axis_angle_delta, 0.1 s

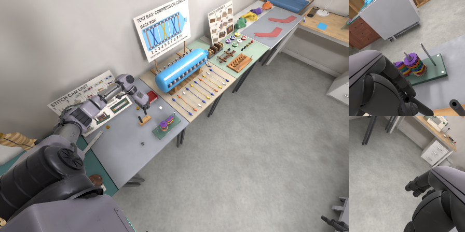R 455 -425 329, 0 0 -100, 100 0 0, 96, tips 15 -12 123, 26 105 124, 5 106 125, -16 106 122, -40 102 103. L 385 521 158, -1 0 -100, -33 94 0, 7, tips 15 -34 125, 21 -57 126, 5 -56 126, -12 -42 57, -28 -40 51. Base. Head 45 62. Camera 205 45 916, 33 33 -88, 71 -71 0

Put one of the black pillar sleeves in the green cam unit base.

right position: 0.0 0.0 0.0
left position: 1.6 -1.4 1.2; gripper: 0.0; thumb: 0.1 -1.0 -0.3; index: 0.0 0.6 -0.2; middle: 0.0 0.4 -0.1; ring: 0.0 0.0 0.0; little: 0.0 0.0 0.0
base: 0.0 0.0 0.0
head: 0.1 -0.2
